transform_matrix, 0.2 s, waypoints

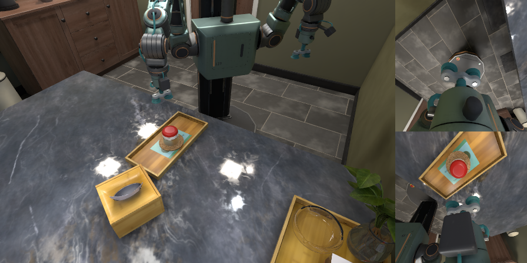R 504 -385 190, 1 -1 -100, 33 -94 1, 40. L 439 180 250, 0 0 -100, 0 -100 0, 40. Camera 1184 -402 646, -72 15 -68, 23 97 -2
right matrix: 0.943 0.331 0.007 0.504 0.331 -0.943 -0.008 -0.385 0.004 0.010 -1.000 0.190; gripper: 0.040
left matrix: 1.000 0.000 0.000 0.439 0.000 -1.000 0.000 0.180 0.000 0.000 -1.000 0.250; gripper: 0.040

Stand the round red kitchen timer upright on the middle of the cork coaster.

right matrix: 0.945 0.328 -0.001 0.504 0.328 -0.945 -0.007 -0.385 -0.003 0.006 -1.000 0.191
left matrix: 1.000 0.000 0.000 0.440 0.000 -1.000 0.000 0.180 0.000 0.000 -1.000 0.249
